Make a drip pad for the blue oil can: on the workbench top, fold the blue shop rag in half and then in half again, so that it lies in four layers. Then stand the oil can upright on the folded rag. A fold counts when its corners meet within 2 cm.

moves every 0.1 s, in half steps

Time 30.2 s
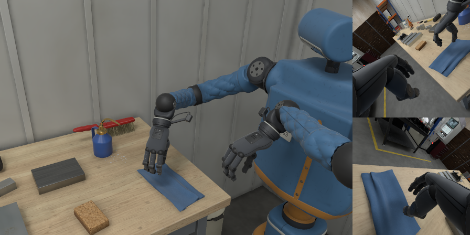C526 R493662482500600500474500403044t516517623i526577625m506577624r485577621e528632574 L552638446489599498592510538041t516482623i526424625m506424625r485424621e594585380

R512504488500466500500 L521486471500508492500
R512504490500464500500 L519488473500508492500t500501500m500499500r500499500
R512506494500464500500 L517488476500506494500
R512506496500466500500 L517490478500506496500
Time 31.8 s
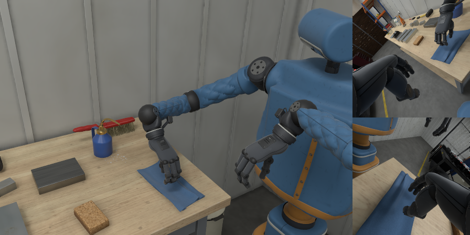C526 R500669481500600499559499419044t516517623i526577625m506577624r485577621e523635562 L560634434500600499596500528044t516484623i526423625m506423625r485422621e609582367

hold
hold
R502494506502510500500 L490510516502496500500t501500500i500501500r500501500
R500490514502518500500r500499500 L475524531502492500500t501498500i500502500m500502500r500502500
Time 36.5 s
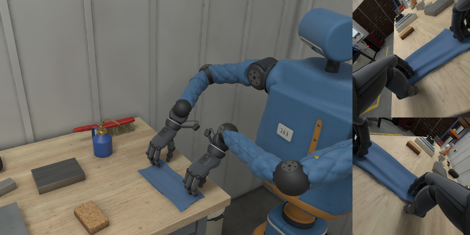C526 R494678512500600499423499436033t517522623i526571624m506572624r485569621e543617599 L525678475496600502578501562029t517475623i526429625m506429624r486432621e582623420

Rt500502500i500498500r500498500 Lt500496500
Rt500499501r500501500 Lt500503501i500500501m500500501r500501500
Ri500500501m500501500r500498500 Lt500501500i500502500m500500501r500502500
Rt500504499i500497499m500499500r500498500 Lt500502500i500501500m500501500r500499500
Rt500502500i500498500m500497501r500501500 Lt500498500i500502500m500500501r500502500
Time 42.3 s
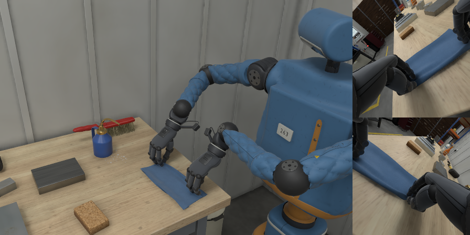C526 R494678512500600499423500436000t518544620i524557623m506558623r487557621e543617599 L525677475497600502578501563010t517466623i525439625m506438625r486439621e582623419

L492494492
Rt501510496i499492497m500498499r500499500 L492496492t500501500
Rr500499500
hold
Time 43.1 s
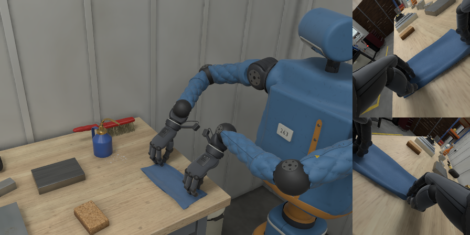C526 R494678512500600499423500436000t517544620i524557624m506558623r487555621e543617599 L523678474497600502578501563016t517470624i525437625m506437625r486436621e582623419

hold
Rm500498500 Lm500499500
hold
Lt500501500
L502504500
Ri499491497
hold
Lt500498501i500502500m500502501r500503500
Rt502510496m500498499 L504506500t501498499i500502499m500500501r501506500
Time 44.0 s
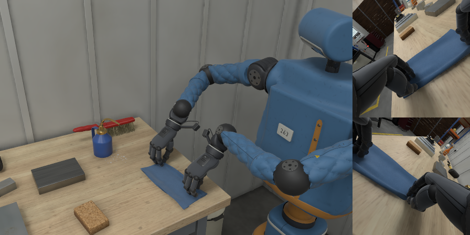C526 R494678512500600499423500436000t517544620i524557624m506557623r487555621e543617599 L523678474496600502578501563015t516470623i525437625m506437624r486437621e582623419

Lt501493499i500505499m500502500r501506500
L504506498t501493498i500505499m500502499r500505500
L504504498500500498500
hold
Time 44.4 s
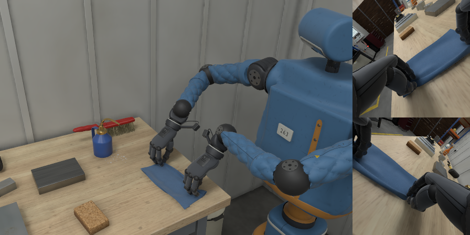C526 R494678512500600499423500436000t517544621i524557624m506557623r487555621e543617599 L523678474497600502578501562006t517464622i524442624m506440624r487444621e582623419

L502504500
hold
L504504500r500501500
L504506500
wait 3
L504504500
hold
hold
Lt501494498i500503499m500502500
Lt501488496i499507498m500504499
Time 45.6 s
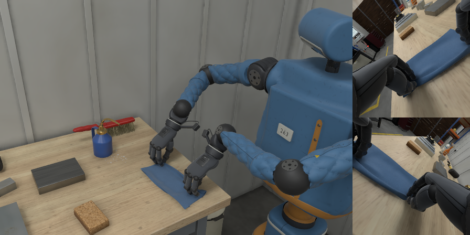C526 R494678512500600499423500436000t517544621i524557624m506557623r487555621e543617599 L523678474497600502578501563003t517462622i524443624m506440623r487445621e582623419

L504506500t501487495i499508497
hold
Lm500503500r500501500
Lt501493498
hold
Lt502492497i500506498r500501500
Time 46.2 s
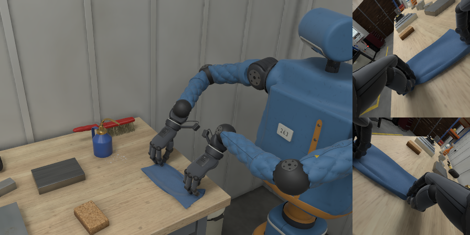C526 R494678512500600499423500436000t517544621i524557624m506557623r487555621e543617599 L523678474497600502578501562000t517455620i524446623m506443623r487446621e582623420

Lm500503499
R502496500 L502496496
R496478496502500500500 L496478492i499507498
R492462490r500499500 L492462488
R492458488t501511496 L492458488r500501500
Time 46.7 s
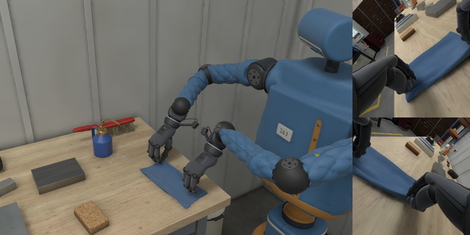C526 R493674511500600500423500436000t517544621i524557624m506557623r487555621e541617599 L522674472497600502578501563000t517454619i524446624m506445622r487447621e581620418

R494468492 L494468492t502492498m500502500
R498484496500500502500 Lt500506504i500502501m500501502r500505500
L502496500t500505504m500501502r500501500
R504498500 Lt500503503i500503500m500503501
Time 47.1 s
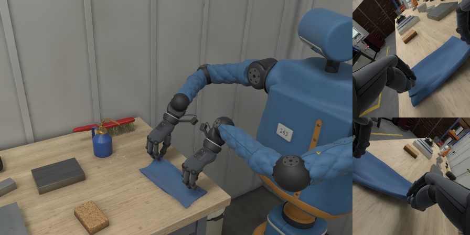C526 R492670510499600500423500436000t517544621i524558624m506557623r487554621e540617598 L520671472497600502578501563000t516458623i524446625m506446624r487450621e581618417

Ri499490497 Lt501498500i500504499m500501500
Lt502488496i499508497m500504498
Rt502511496m500497500 L508498502500498500500t502491497i500505498m500501499r500498500
Ri499490496m500497499r500499500 L520498509500494502500t501505499i501493500m500492500r499491500
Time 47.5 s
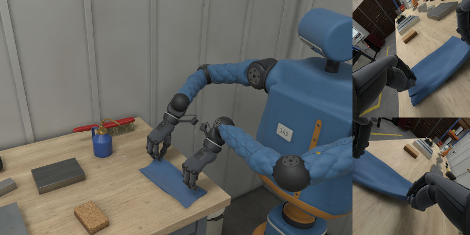C526 R492670510499600500423500436000t517544621i524557624m506557623r487554621e540617598 L521671472497600502578501563000t516457623i524448625m506448624r487448621e581618418

L526500515500494502500t501519501i501486501m500482502r498481500
Rt502512495i499489496m500497499r500499500 L524504515t500524501i502481501m500480501
L518504509i502484500r499491500
L510502502t500509500m500493499r499493500
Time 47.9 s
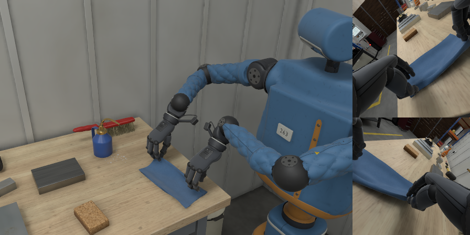C526 R492670510499600500423500436000t517544621i524557625m506557624r487553621e540616598 L525672475496600502576501565033t517478624i526429625m506428625r485430621e581619419

hold
hold
hold
hold
hold
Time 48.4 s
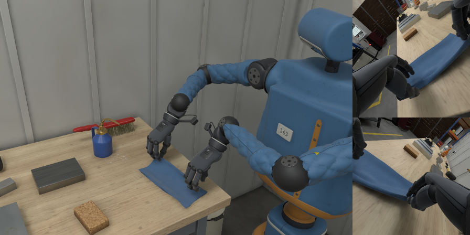C526 R492670510499600500423500436000t517544621i524557625m506557624r487553621e540617598 L525672475496600502576501565040t517482624i526426625m506425625r485425621e581620419

L502516498
L502532498
L502530500
L502520500
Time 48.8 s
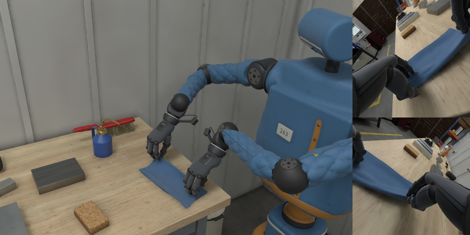C526 R492670510499600500423500436000t517544621i524557625m506557624r487553621e540617598 L525678475497600502576501565040t517482624i526426625m506425624r485425621e582622420

L502508500
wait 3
Li500499500
L504504500502500500500m500500501
Lt500499500
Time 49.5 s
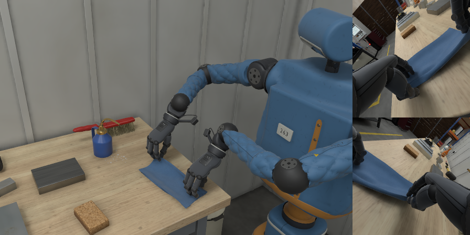C526 R492670510499600500423500436000t517544621i524557625m506557624r487553621e540617598 L525678475496600502576501565040t517482624i526425625m506425624r485425621e582622420

Lt500498500i500501500r500504500
Lt501494499i500503499m500501500r500505500
Lt501492499i500504500
L504502498i500503500m500501500r500503500
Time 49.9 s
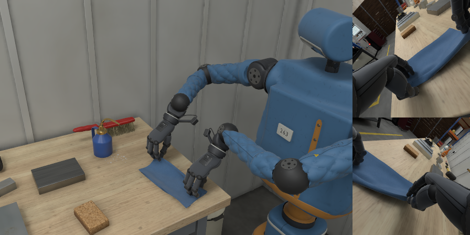C526 R492670510499600500423500436000t517544621i524557625m506557624r487553621e540617598 L525678475496600503576502565034t517477623i526428624m506426624r485430621e582622420

L504502498t500495499i500503500m500501500
L504504500m500502500r500502500
Lt500497500i500503500r500502500
Lm500502501
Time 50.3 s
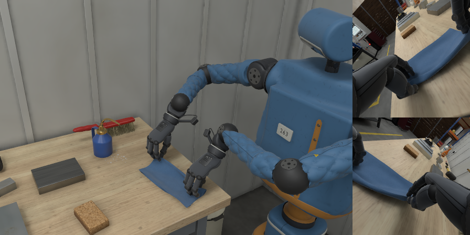C526 R492670510499600500423500436000t517544621i524557625m506557624r487553621e540617598 L525678475496600503576502565026t517472622i526430625m506428623r486432621e582622420

hold
Lt500498500i500503500m500502501r500502500
Li500503499m500502500r500502500
Lt500498499i500503499m500502500r500502500
Lm500502500r500502500
Li500502500
L506504500t500499500
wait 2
Lm500501501r500501500
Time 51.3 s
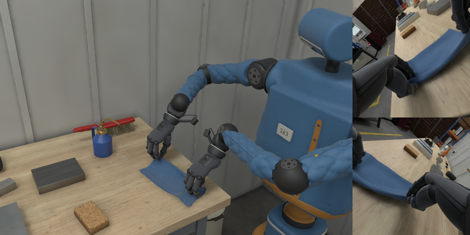C526 R492670510499600500423500436000t517544621i524557625m506557624r487553621e540617598 L525678475496600502576502565018t518468622i525435624m506432623r486437621e582622420

hold
Lt500499500i500501500
hold
Li500501500
Lm500501501r500501500
Li500501500
Lt500499500
Li500501500
hold
Li500502500m500501500r500501500
Lt499499500
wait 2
Lt500495499i500503499m500502500r500501500
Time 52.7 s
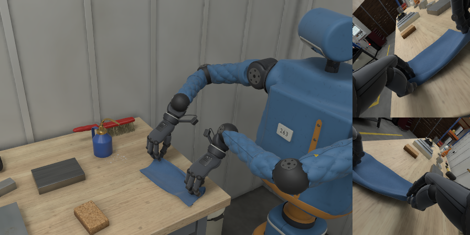C526 R492670510499600500423500436000t517544621i524557625m506557624r487553621e540617598 L525678475496600503576502565014t517466622i525437624m506434623r486439621e582622420

Lt501489497i499507498m500504500
Lt502487496i499508498m500504500
L504504500500500498500t501490496i499507498m500504499r500501500
Lt501493498m500503500r500502500
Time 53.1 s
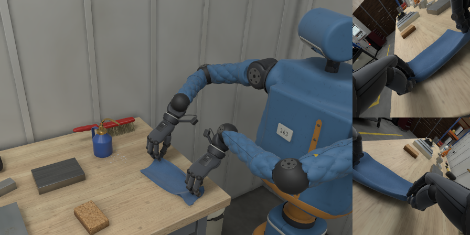C526 R492670510499600500423500436000t517544621i524557625m506557624r487553621e540617598 L525679475496600502576501565000t518457620i525442623m506439622r486440621e582622420

Li500505499
Lt501493498i500506499r500502500
Lt501492497i499507498m500502500r500502500
Lm500503500r500502500
Lt501491497i499507498
Lr500501500
Li499508498m500502500r500501500
R502496498 L504502498t501490496r500501500
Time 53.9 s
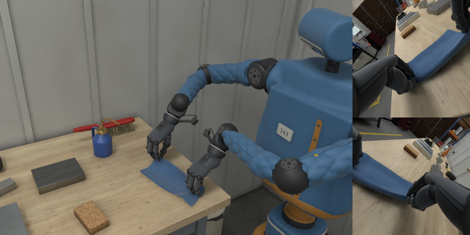C526 R492670510499600500423500436000t517544621i524557625m506557624r487553621e540617598 L525678475496600502576501565000t517457621i524442624m506442623r487444621e582622420

R498492496 L500488494500502498500i499509497m500503499r500501500
R494488494 L492470490500504498500t502489496r500501500
R490482490 L482454483500504500500
R484474484 L477446477500504500500r500501500
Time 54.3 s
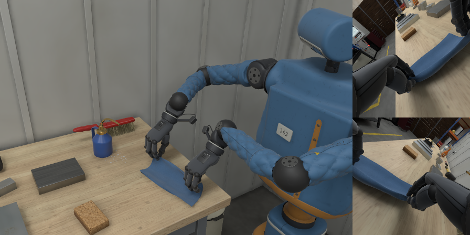C526 R490668508500600500423500436000t517544621i524557625m506557624r487553621e539618596 L523673473497600502577501563000t517457621i524443624m506443623r487445621e581619418

R475464477 L471440473m500503499
R469456473 L465438469
R465448469 L459438465
R463444465 L457440463t502489496i499510497
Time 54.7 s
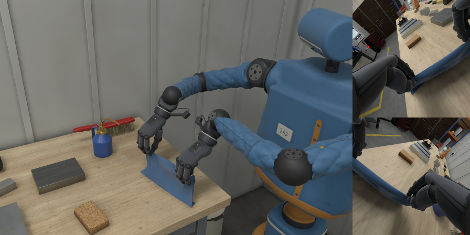C526 R483660503500600500423500436000t517544621i524557625m506557624r487553621e534624588 L514660466497600502578501563000t517457621i524442624m506443623r487446621e579610414

R461444463 L457444461e494452490
R459448463 L455448461r500501500e496454492
R457452463 L455452461t502488495i499510496m500504499
R457456463 L457456463r500501500
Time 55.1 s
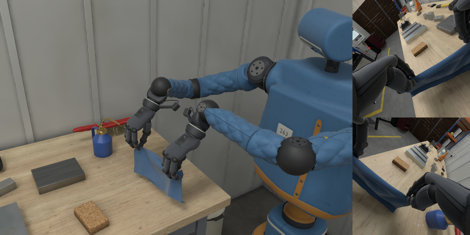C526 R473649494500600500423500436000t517544621i524557625m506557624r487553621e525626575 L503649457497600502578500563000t517457621i524443624m506443623r487446621e578601413

R457458463498500502500 L457458463
R457462463 L457462463r500501500
R463468467 L463470467
R471476473 L473478473e498476510
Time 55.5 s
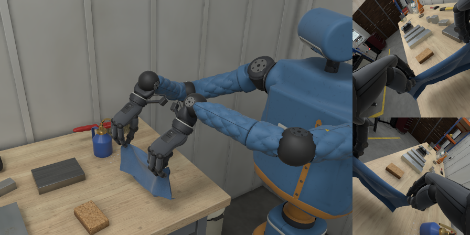C526 R463641486500600499423499436000t517544621i524557625m506557624r487553621e518625563 L493641449498600502578500563000t517457621i524443624m506444624r487447621e577596414

R486486486 L488486486e498480508
hold
R504496500
hold
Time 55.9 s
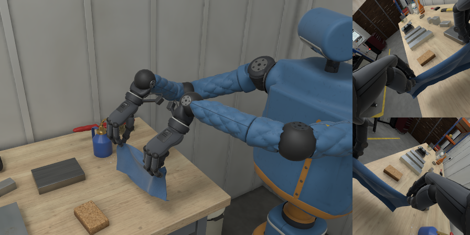C526 R461639484499600499423499436000t517544621i524557625m506557624r487553621e517625560 L491640447497600502578501563000t517457621i524443624m506444624r487448621e577593415

hold
L502498498
hold
hold
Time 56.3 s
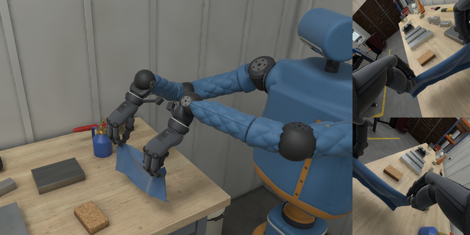C526 R461640484499600499423499436000t517544621i524557625m506557624r487553621e517625560 L491640447497600502578501563000t517457621i524443624m506444624r487448621e577593415

hold
hold
hold
hold
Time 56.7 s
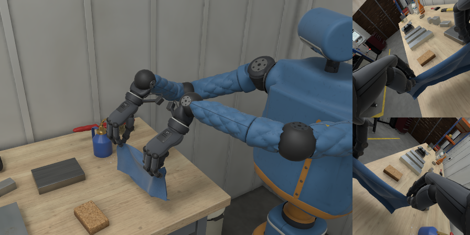C526 R461640484499600499423499436000t517544621i524557625m506557624r487553621e517625560 L491640447497600502578501563000t517457621i524443624m506444624r487448621e577593415

hold
hold
hold
hold
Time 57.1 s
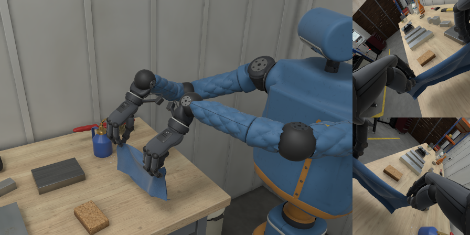C526 R461640484499600499423499436000t517544621i524557625m506557624r487553621e517625560 L491640447497600502578501563000t517457621i524443624m506444624r487448621e577593415

hold
hold
hold
hold
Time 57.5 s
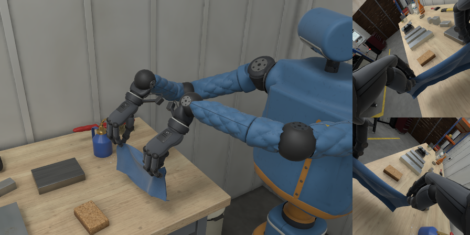C526 R461640484499600499423499436000t517544621i524557625m506557624r487553621e517625560 L491640447497600502578501563000t517457621i524443624m506444624r487448621e577593415

hold
hold
hold
hold
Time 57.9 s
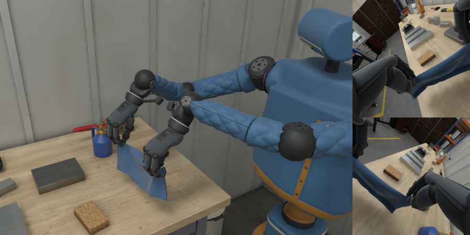C526 R461640484499600499423499436000t517544621i524557625m506557624r487553621e517625560 L491640447497600502578501563000t517457621i524443624m506444624r487448621e577593415

hold
hold
hold
hold
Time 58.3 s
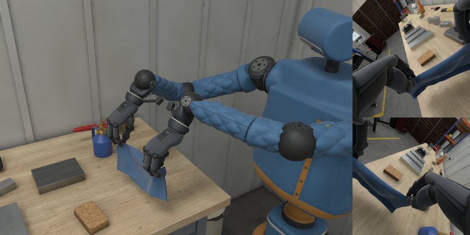C526 R461640484499600499423499436000t517544621i524557625m506557624r487553621e517625560 L491640447497600502578501563000t517457621i524443624m506444624r487448621e577593415

hold
R518496511 L518498511500502500500
R533496525 L531498523
R549496539502500500500 L547498535
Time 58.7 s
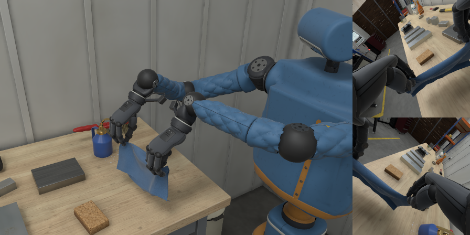C526 R464639487499600499423499436000t517544621i524557625m506557624r487553621e519625564 L494640450497600502579501562000t517457621i524443624m506444624r487448621e577593414

R559498548502502498500 L557498544502502500500
R564498552 L563500548
R564498552502502498500 L563502548502502498500
R564498552502502496500 L563504550502502496500
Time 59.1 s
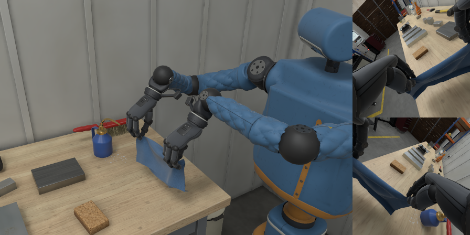C526 R477640498500600500422500437000t517544621i524557625m506557624r487553621e525622579 L507641461497600504579500561000t517457621i524443624m506444624r487448621e578593412

R565500550502502494500 L563506548502502496500
R563500550 L563506548502502496500
R561500548504500496500 L559506544502500496500
R551502538504500494500 L549506535502500496500e498492512
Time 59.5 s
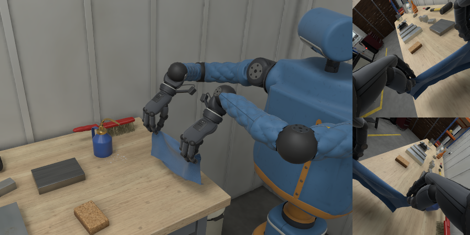C526 R491640510502600502422503438000t517544621i524557625m506557624r487553621e535610595 L520642471499600505580497560000t517457621i524443624m506444624r487448621e577594414

R539502525504500494500e525464531 L539506527504500496500e496490510
R535504523e524516515 L535508523504500494500
R539508527504500494500e528552509 L539512527504500494500
R541510531506500492500e530554509 L541512531504500494500
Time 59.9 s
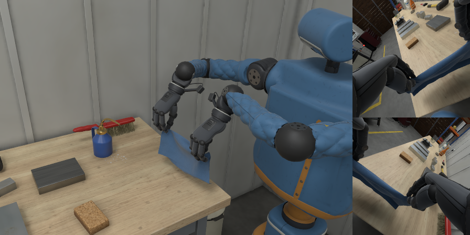C526 R499642516506600505422508438000t517544621i524557625m506557624r487553621e541612600 L528645477503600508580493560000t517457621i524443624m506444624r487448621e577594416

R537508527506500494500e524538505 L535512525504500492500
R529508521506500494500e518524505 L528510517504500492500
R520506513504500494500e512514504 L522506511504500496500
R514506506 L514508508502500498500
